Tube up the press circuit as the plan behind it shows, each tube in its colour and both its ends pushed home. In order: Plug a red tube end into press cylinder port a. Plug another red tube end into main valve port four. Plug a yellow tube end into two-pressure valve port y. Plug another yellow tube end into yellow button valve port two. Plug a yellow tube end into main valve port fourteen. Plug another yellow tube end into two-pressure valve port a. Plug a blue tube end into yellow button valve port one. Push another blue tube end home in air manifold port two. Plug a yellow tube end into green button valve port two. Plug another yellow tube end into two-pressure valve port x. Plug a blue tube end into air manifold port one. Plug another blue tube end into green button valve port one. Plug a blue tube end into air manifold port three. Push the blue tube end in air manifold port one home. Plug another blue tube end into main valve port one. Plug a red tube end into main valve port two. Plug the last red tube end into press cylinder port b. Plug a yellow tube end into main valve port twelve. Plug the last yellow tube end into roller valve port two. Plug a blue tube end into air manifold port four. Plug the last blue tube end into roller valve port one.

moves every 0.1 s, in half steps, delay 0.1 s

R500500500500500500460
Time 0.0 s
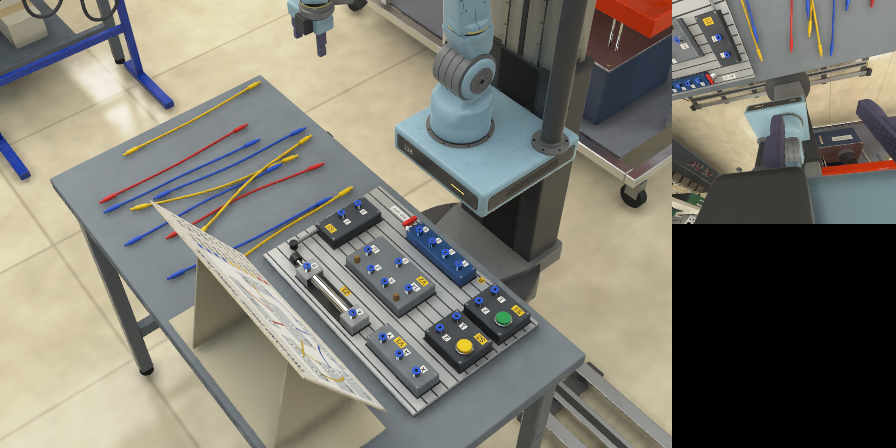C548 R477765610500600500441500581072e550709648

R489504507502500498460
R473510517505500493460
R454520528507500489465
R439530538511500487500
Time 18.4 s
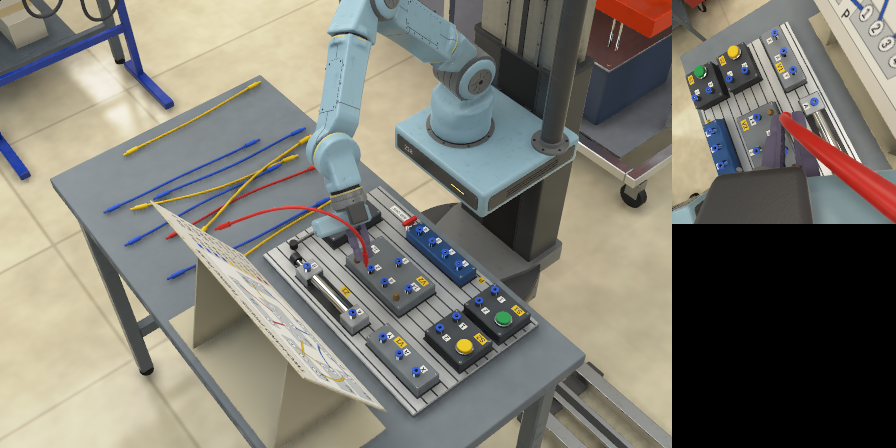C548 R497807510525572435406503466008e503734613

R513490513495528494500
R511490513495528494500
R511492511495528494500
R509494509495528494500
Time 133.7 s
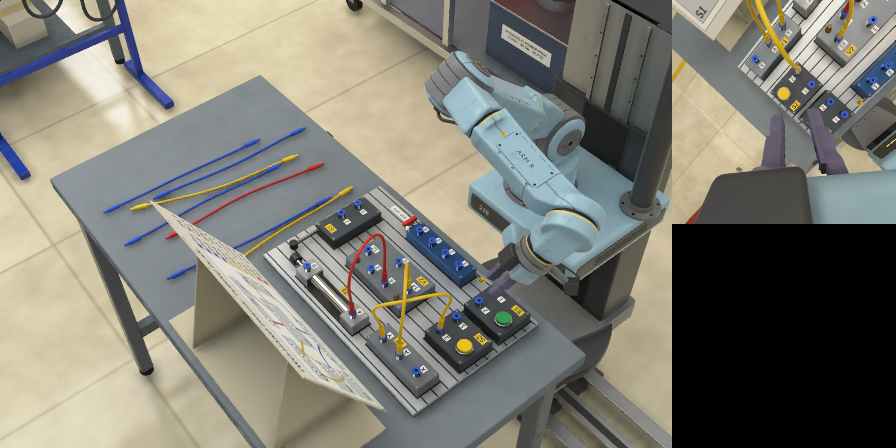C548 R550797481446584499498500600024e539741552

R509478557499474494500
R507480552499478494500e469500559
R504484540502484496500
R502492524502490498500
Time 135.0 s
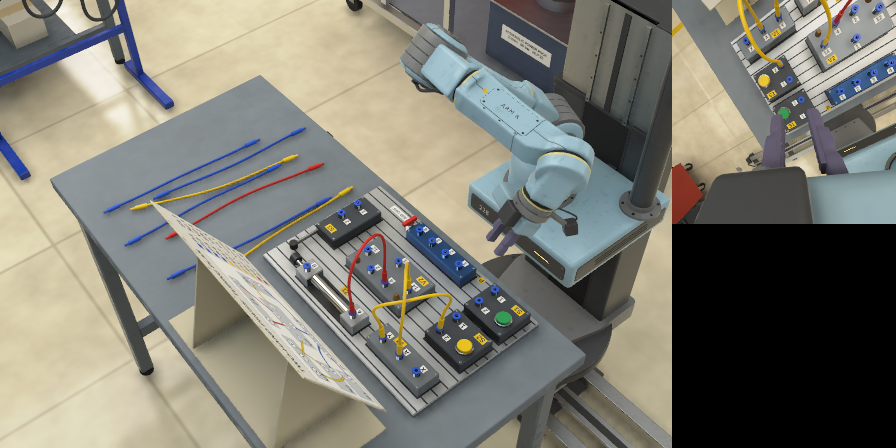C548 R553791496452587486473500596024e531739570

R498510498500504502500
R496512498500504504500e516486501
R494514499498506504500e520480500
R494514499498506504500e520480500
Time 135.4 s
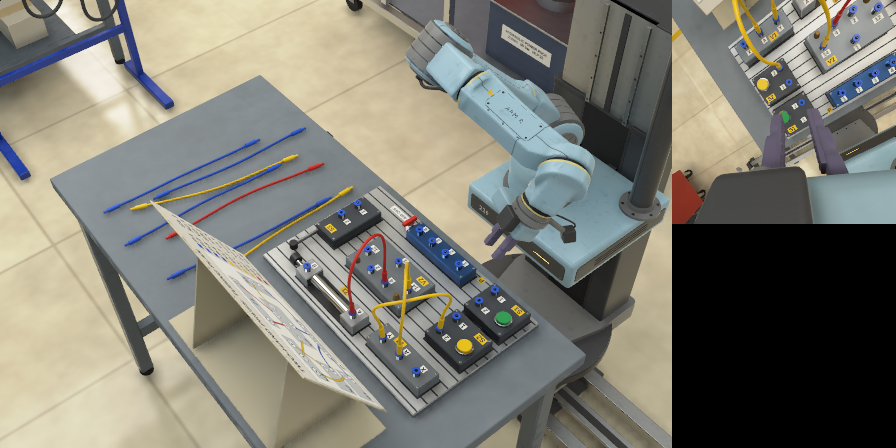C548 R552794496449585488476499597024e533737569

R490516499498508504500e524482500
R488516499499508506500e526482502
R486516501499508506500e528478501
R482516502497510506500e530476501
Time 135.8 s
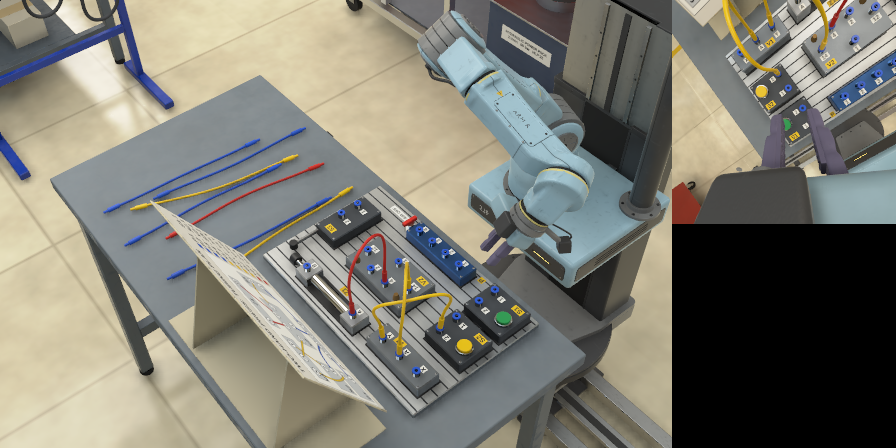C548 R549798496445583490483500599024e540732569

R478516502495510507500e532476503
R474514504495510507500e537476505
R472510505495510509500e539474506
R470506505491508509500e543472508
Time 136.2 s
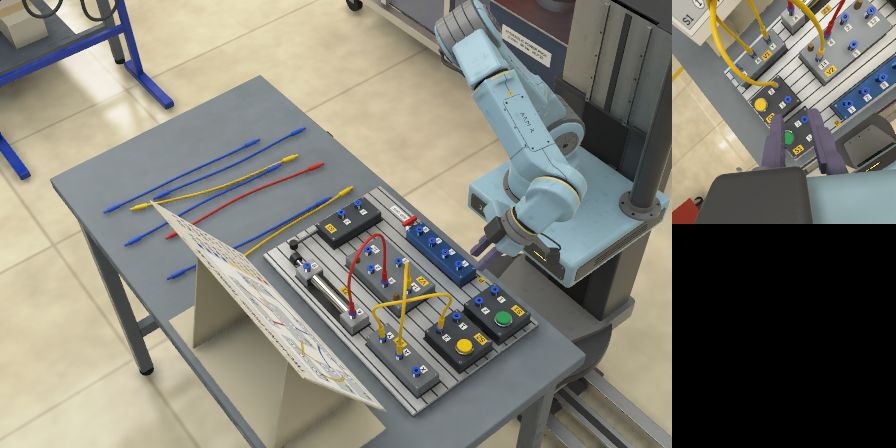C548 R543801496439579492491503600024e548726570

R470500499487506509500e547470512
R471494493483502512500e549472511
R479488486479494512500e547474514
R486484479477488510500e546476516
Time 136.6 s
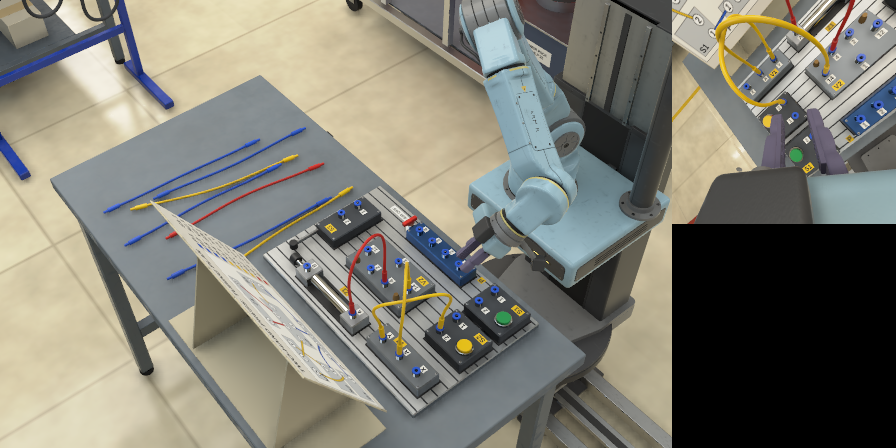C548 R538800495434573485492513599024e556722571

R494480474477484510500e546478516
R503478472479480508500e546480516
R510476473481476508500e546478518
R514478477482472506500e546480520
